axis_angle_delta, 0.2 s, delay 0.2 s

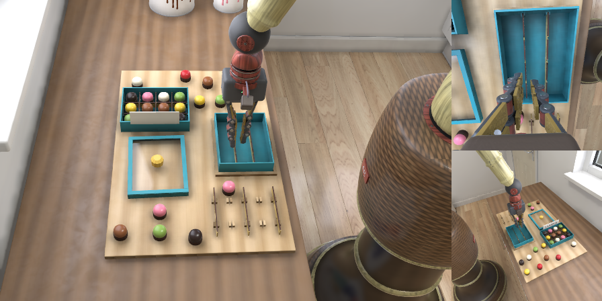R 512 -37 866, -1 5 -100, -99 -12 0, 13. Base. Camera 572 798 1722, -3 -68 -74, -100 -3 7

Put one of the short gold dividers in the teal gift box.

position: -1.4 9.6 0.2; rotation: 0.99 0.13 0.01 9.0
base: 0.0 0.0 0.0
